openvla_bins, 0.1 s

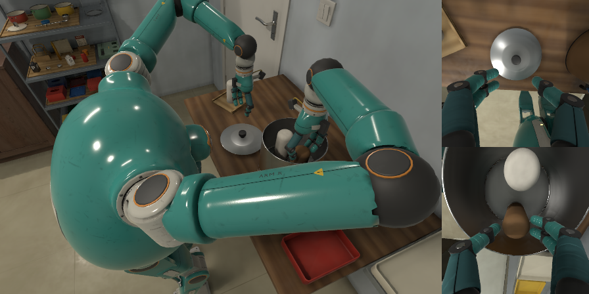R 227 10 694, 3 68 73, 85 -41 34, 49, tips 0 -34 145, 12 33 147, -12 32 147. L 83 -151 942, 3 68 74, 38 67 -64, 55, tips 0 37 145, 12 -35 146, -12 -35 146. Base. Camera 770, -3 -68 -74

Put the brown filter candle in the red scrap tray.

128 128 129 129 140 142 100 128 128 128 128 128 128 128 128 128 128 128 128 128 128 128 112 128 128 128 128 128 128 128 128 128 128 128 128
